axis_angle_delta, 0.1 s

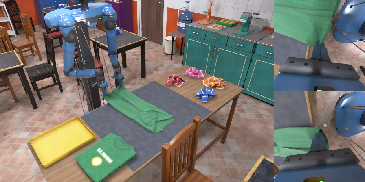R 320 -115 872, 23 0 -97, -97 0 -23, 3. L 323 92 874, 24 0 -97, -97 0 -24, 5. Base. Camera 1691 -1020 1981, -60 58 -56, 71 70 -3

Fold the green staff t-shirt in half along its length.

right position: -1.9 -0.1 1.3; rotation: -0.03 -1.00 0.02 1.4; gripper: 0.0
left position: -1.9 0.1 1.2; rotation: -0.17 -0.98 0.04 1.3; gripper: 0.7
base: 0.0 0.0 0.0
